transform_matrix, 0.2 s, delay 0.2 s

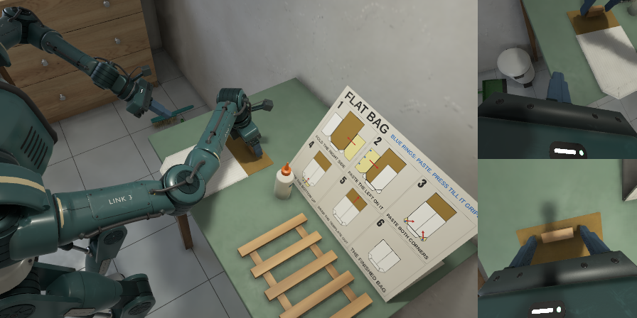R 630 -33 27, 31 0 -95, 0 -100 0, 85. L 451 173 57, 61 -36 -71, -50 -86 0, 0. Base. Camera 239 -613 837, 32 53 -79, 86 -51 1
right matrix: 0.952 0.004 0.305 0.630 0.005 -1.000 -0.001 -0.033 0.305 0.003 -0.952 0.027; gripper: 0.085
left matrix: 0.609 -0.502 0.614 0.451 -0.355 -0.865 -0.355 0.173 0.709 -0.002 -0.705 0.057; gripper: 0.000
base: 0.000 0.000 0.000

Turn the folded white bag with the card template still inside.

right matrix: 0.951 0.005 0.308 0.632 0.006 -1.000 -0.001 -0.033 0.308 0.002 -0.951 0.021; gripper: 0.045
left matrix: 0.609 -0.502 0.613 0.451 -0.355 -0.865 -0.355 0.173 0.709 -0.001 -0.705 0.057
